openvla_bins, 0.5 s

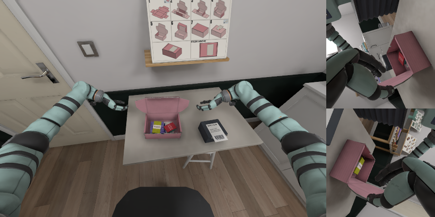R 211 -20 616, -64 1 77, -62 58 -52, 29, tips 13 19 104, 18 60 105, 3 60 105. L -220 -20 620, 65 1 76, -61 -59 53, 29, tips 12 -18 104, 17 -60 105, 4 -60 105. Base. Head 0 42. Camera 1391, 0 -67 -74

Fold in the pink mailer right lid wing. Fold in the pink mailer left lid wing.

84 114 150 128 128 127 132 128 125 128 128 131 128 128 131 128 172 122 145 128 120 120 133 128 130 128 128 125 128 128 125 128 128 128 128 128 128
